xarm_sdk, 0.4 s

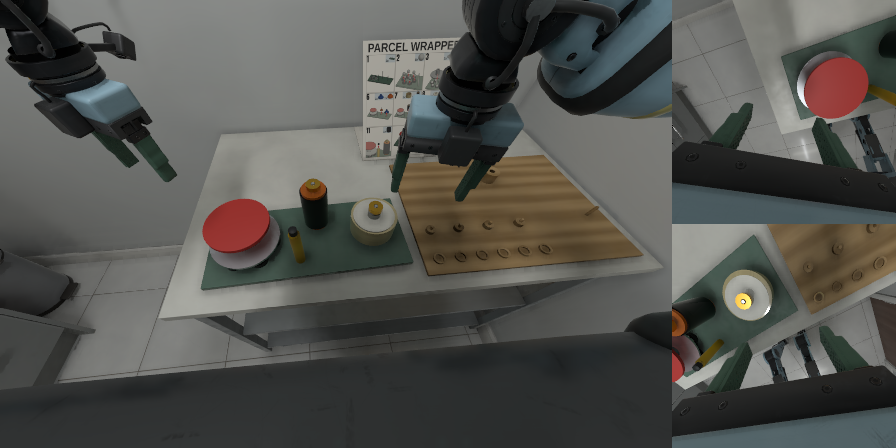R 432 -165 215, 0 0 -100, -27 -96 0, 86. L 509 274 223, 0 0 -100, -47 -88 0, 76. Base. Head -5 54. Camera 200 -6 460, 58 -5 -81, -8 -100 0
right.set_servo_cartesian([432.3, -165.3, 215.2, 180.0, -0.1, -15.9])
right.set_gripper_position(665)
left.set_servo_cartesian([509.3, 273.8, 223.0, -180.0, 0.2, -28.2])
left.set_gripper_position(589)
base.move(0.0, 0.0, 0.0)
head.move(-4.6, 54.4)

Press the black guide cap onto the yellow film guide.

right.set_servo_cartesian([434.0, -249.6, 220.9, 179.8, -0.2, -12.4])
right.set_gripper_position(758)
left.set_servo_cartesian([509.2, 273.8, 223.0, -180.0, 0.2, -28.2])
base.move(0.0, 0.1, 0.0)
